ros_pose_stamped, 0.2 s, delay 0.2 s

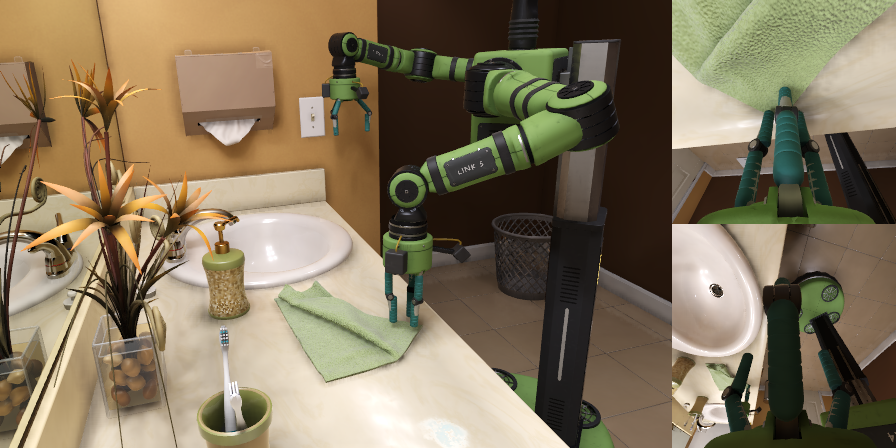R 496 42 1054, 0 0 -100, 0 -100 0, 102. L 110 556 827, 0 5 -100, 88 -47 -2, 30. Camera -198 1319 1272, 48 -82 -32, -87 -49 -4
right_pose: {position: {x: 0.4961, y: 0.0421, z: 1.0539}, orientation: {x: -1.000, y: 0.000, z: 0.000, w: 0.000}}
right_gripper: {position: 0.1019}
left_pose: {position: {x: 0.1104, y: 0.5556, z: 0.8271}, orientation: {x: -0.858, y: -0.513, z: -0.013, w: 0.022}}
left_gripper: {position: 0.0301}

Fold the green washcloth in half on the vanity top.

right_pose: {position: {x: 0.4961, y: 0.0423, z: 1.0539}, orientation: {x: -1.000, y: 0.000, z: 0.000, w: 0.000}}
left_pose: {position: {x: 0.1096, y: 0.5556, z: 0.8148}, orientation: {x: -0.852, y: -0.523, z: -0.013, w: 0.024}}
left_gripper: {position: 0.0130}
